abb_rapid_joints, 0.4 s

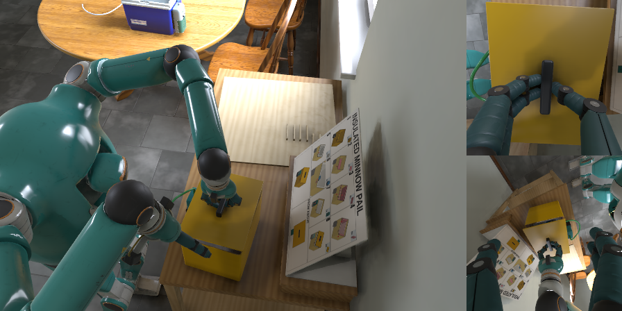R joints 95 75 -43 103 117 -102 -100, 404 -207 1223, 11 29 -95, -94 35 0, 126, tips 0 -75 146, 12 74 147, -12 74 147. L joints 121 28 -98 78 -66 87 62, 460 4 1044, 1 22 -98, 99 -13 -1, 10, tips 0 17 145, 12 -10 146, -12 -10 146. Torso joints 484. Base. Camera 582 -563 1942, -10 63 -77, 99 16 0
T_ROB_R: MoveAbsJ [94.9,75.2,-42.6,103.2,116.9,-102.3,-99.6], vmax, fine, tool0;
T_ROB_R: g_MoveTo 126.1;
T_ROB_R: Set_thumb [0.0,-74.9,145.6];
T_ROB_R: Set_index [11.5,73.7,146.7];
T_ROB_R: Set_middle [-11.5,73.7,146.7];
T_ROB_L: MoveAbsJ [120.9,27.6,-97.9,78.2,-65.7,87.2,61.5], vmax, fine, tool0;
T_ROB_L: g_MoveTo 10.0;
T_ROB_L: Set_thumb [0.0,16.7,144.9];
T_ROB_L: Set_index [11.5,-10.5,145.8];
T_ROB_L: Set_middle [-11.5,-10.4,145.9];
Set_torso [484.3];
Set_base [0.0,0.0,0.0];

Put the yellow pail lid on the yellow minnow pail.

T_ROB_L: MoveAbsJ [120.3,27.4,-98.3,78.6,-66.0,86.6,62.2], vmax, fine, tool0;
T_ROB_L: g_MoveTo 0.3;
T_ROB_L: Set_thumb [0.0,-2.9,136.0];
T_ROB_L: Set_index [11.5,4.2,139.0];
T_ROB_L: Set_middle [-11.5,5.3,138.8];
Set_base [0.1,0.0,0.0];
